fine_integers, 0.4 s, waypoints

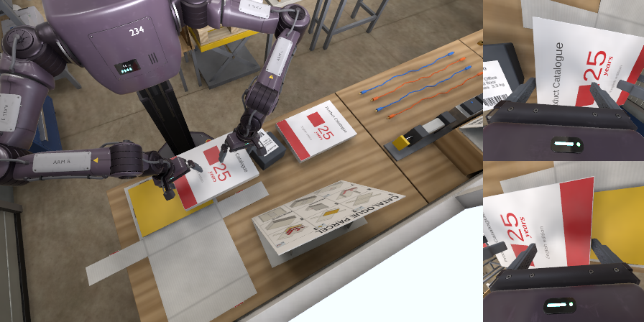R 430 -27 141, 0 32 -95, -1 -95 -32, 110. L 431 173 146, -1 -32 -95, 1 -95 32, 110. Base. Camera 764 23 908, -36 19 -91, 46 89 1
43016,-2650,14150,-28155,98,12,11000,43137,17333,14571,28202,67,-87,11000,0,0,0

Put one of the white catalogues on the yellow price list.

43004,-1164,14712,-27675,112,-12,11000,43175,15845,15006,27712,-61,21,11000,-528,-9701,-19
